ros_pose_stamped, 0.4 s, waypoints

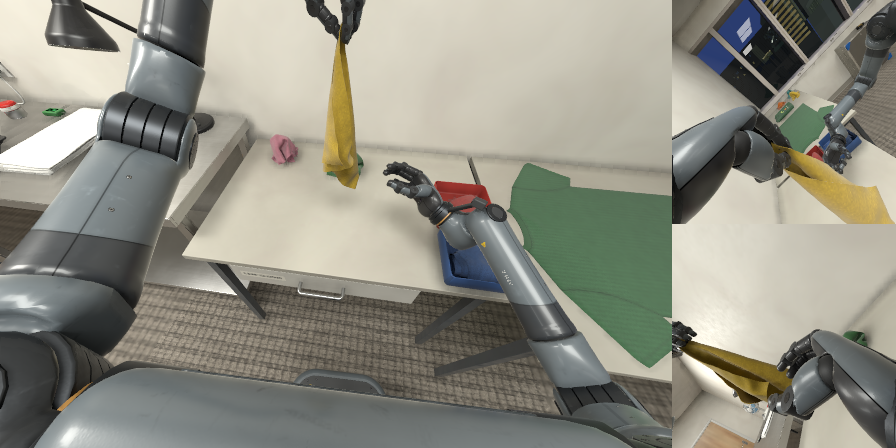R 569 -83 1049, -6 95 31, 100 6 0, 34, tips 17 21 124, 26 72 125, 6 72 125, -13 40 67. L 618 52 1310, 4 -33 -94, 18 93 -32, 0, tips 16 -47 120, 24 -56 125, 6 -56 124, -13 -51 121. Base. Head 6 52. Camera 125 8 1415, 61 6 -79, 10 -99 0
right_pose: {position: {x: 0.5687, y: -0.0834, z: 1.0489}, orientation: {x: -0.401, y: -0.427, z: -0.555, w: 0.590}}
right_gripper: {position: 0.0342}
right_thumb: {thumb_x: 0.0171, thumb_y: 0.0214, thumb_z: 0.1239}
right_index: {index_x: 0.0258, index_y: 0.0721, index_z: 0.1247}
right_middle: {middle_x: 0.0056, middle_y: 0.0721, middle_z: 0.1245}
right_ring: {ring_x: -0.0131, ring_y: 0.0402, ring_z: 0.0666}
left_pose: {position: {x: 0.6179, y: 0.0517, z: 1.3097}, orientation: {x: 0.087, y: 0.982, z: -0.166, w: 0.037}}
left_gripper: {position: 0.0000}
left_thumb: {thumb_x: 0.0163, thumb_y: -0.0466, thumb_z: 0.1204}
left_index: {index_x: 0.0243, index_y: -0.0559, index_z: 0.1246}
left_middle: {middle_x: 0.0056, middle_y: -0.0564, middle_z: 0.1241}
left_ring: {ring_x: -0.0129, ring_y: -0.0511, ring_z: 0.1209}
base: {forward: 0.0000, left: 0.0000, turn_left: 0.000}
head: {pan: 0.104, tilt: 0.908}

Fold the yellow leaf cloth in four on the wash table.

right_pose: {position: {x: 0.5688, y: -0.0835, z: 1.0490}, orientation: {x: -0.401, y: -0.427, z: -0.555, w: 0.590}}
right_gripper: {position: 0.0344}
right_index: {index_x: 0.0259, index_y: 0.0725, index_z: 0.1247}
right_middle: {middle_x: 0.0056, middle_y: 0.0725, middle_z: 0.1246}
right_ring: {ring_x: -0.0133, ring_y: 0.0403, ring_z: 0.0662}
left_pose: {position: {x: 0.6173, y: 0.0529, z: 1.3036}, orientation: {x: 0.168, y: 0.971, z: -0.172, w: 0.004}}
left_thumb: {thumb_x: 0.0214, thumb_y: -0.0720, thumb_z: 0.1055}
left_index: {index_x: 0.0223, index_y: -0.0361, index_z: 0.1152}
left_middle: {middle_x: 0.0056, middle_y: -0.0463, middle_z: 0.1197}
left_ring: {ring_x: -0.0130, ring_y: -0.0511, ring_z: 0.1209}
head: {pan: 0.102, tilt: 0.907}
